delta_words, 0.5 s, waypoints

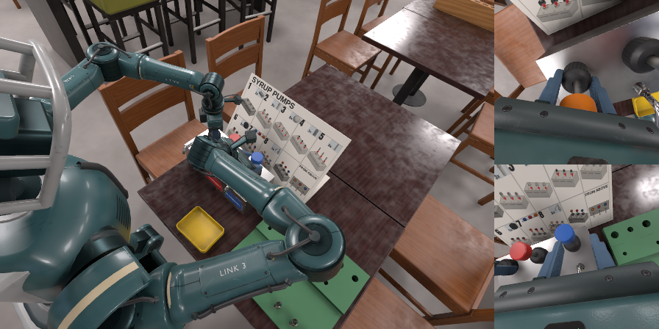R 61 609 431, 57 71 41, 59 0 -81, 44. L -62 710 616, 0 100 0, 20 0 -98, 44. Base. Camera 850, 6 82 57, 100 -7 0

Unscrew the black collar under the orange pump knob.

R right 0 L right 0 ccw 56 close 10 B500500500
